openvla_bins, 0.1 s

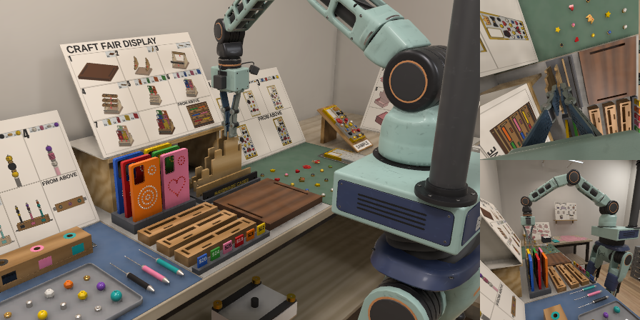R -28 -87 1437, 0 94 35, 74 23 -64, 5. Base. Camera 575, 0 -94 -34

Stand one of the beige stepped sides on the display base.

128 124 127 128 128 128 0 128 128 128
